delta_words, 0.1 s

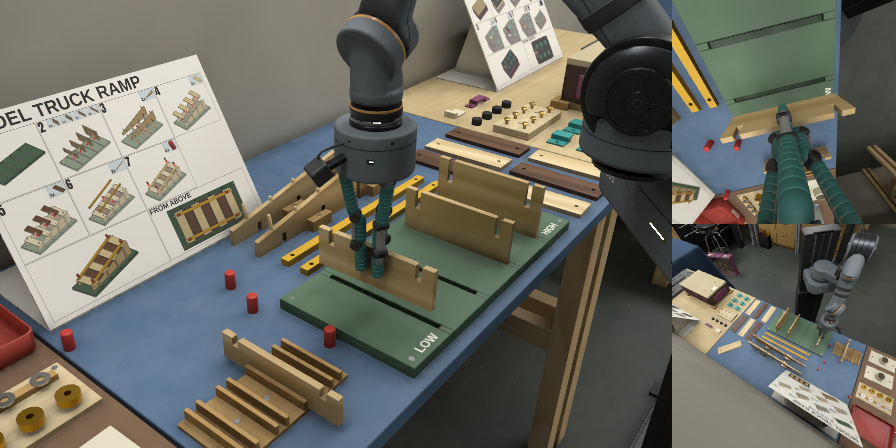R 50 497 759, 1 100 -2, 99 -1 -16, 15. Base. Camera 572, 0 50 87, 100 0 0

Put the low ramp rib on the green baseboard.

R right 34 down 1 away 42 tipaway 0 close 15 B500500500
